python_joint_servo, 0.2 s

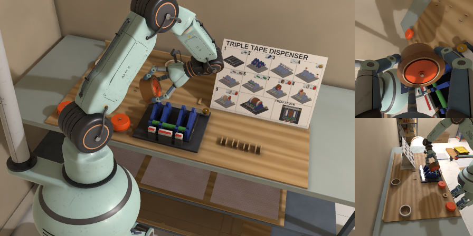R joints 31 32 104 40 89 20, 356 -52 209, -20 83 -52, 18 -49 -85, 90, tips 0 -40 146, 53 23 147, -57 25 147. Torso joints 280. Base. Camera -612 -445 1035, 69 21 -69, 32 -95 3
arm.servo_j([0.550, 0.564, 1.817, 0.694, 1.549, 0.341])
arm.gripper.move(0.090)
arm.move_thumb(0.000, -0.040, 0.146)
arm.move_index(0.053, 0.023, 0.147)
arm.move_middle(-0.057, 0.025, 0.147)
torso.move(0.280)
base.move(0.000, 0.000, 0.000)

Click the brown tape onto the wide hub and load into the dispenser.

arm.servo_j([0.605, 0.643, 1.740, 0.719, 1.648, 0.381])
arm.gripper.move(0.076)
arm.move_thumb(0.000, -0.038, 0.147)
arm.move_index(0.012, 0.017, 0.140)
arm.move_middle(-0.014, 0.017, 0.142)
